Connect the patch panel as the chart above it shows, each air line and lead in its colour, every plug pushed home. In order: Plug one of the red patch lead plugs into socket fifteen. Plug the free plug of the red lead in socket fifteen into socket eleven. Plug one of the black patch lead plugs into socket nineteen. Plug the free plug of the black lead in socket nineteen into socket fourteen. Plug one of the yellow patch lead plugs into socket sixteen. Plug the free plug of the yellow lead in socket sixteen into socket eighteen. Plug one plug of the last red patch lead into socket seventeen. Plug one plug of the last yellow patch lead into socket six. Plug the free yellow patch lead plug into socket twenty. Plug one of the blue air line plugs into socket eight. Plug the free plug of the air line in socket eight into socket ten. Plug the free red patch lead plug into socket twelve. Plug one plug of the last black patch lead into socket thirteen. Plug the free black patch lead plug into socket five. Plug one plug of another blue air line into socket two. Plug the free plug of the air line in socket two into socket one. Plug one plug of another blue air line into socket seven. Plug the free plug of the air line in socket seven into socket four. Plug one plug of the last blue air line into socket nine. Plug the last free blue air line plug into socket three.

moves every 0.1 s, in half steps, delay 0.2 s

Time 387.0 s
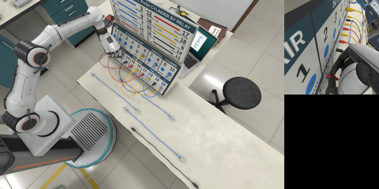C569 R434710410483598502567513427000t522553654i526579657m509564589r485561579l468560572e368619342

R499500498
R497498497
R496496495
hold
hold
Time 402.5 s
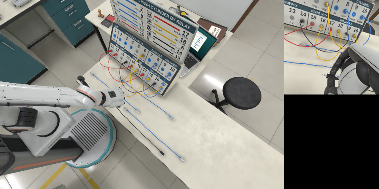C569 R438687313468595499584529545000t525552654i526579656m509564589r486561579l469559572e337579279

R448468550494508500500
R449470552494508500500
R450472549494508500500
R450472549496508500500
R450472549496510501500
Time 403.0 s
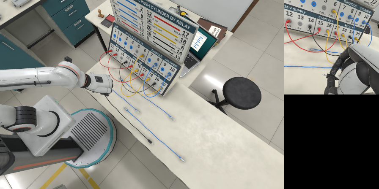C569 R426679325469595496588530537000t525552654i526579656m509564589r486561579l469559572e326578277

R448472550496510501500
R448474550496508501500
R447476551496508501500
R447476551496510501500
R447476551498510501500
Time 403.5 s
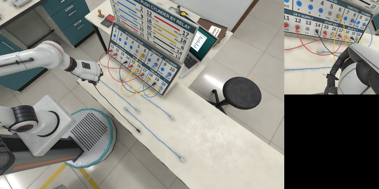C569 R411671340470595494592531526000t525552654i526579656m509564589r486561579l469559572e320579270

R448478550498510501500
R446478549497510503500
R447480551497510503500
R449482552498510501500
R452482555498512501500
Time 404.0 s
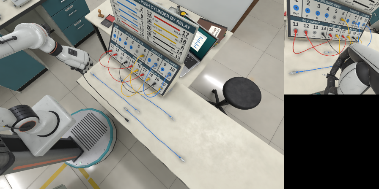C569 R398665353470595494594530516000t525552654i526579656m509564589r486561579l469559572e321579267

R454484558496516501500
R461488560496518500500
R474494561496522500500
R486500559496524500500
R505510552495526498500
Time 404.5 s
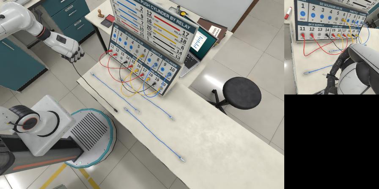C569 R384660371472596495596528499000t525552654i526579656m509564589r486561579l469559572e330578277

R521518543496526495500
R538526532496526495500
R549530526496526495500
R558534523496524495500
R563536519496524495500
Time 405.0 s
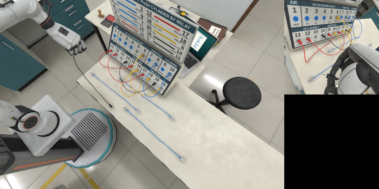C569 R389665383475597497594523474000t525552654i526579656m509564589r486561579l469559572e337580295

R561538515498524494500
R561540515497522493500
R559540514497520493500
R559542514497520493500
R558544512497518493500
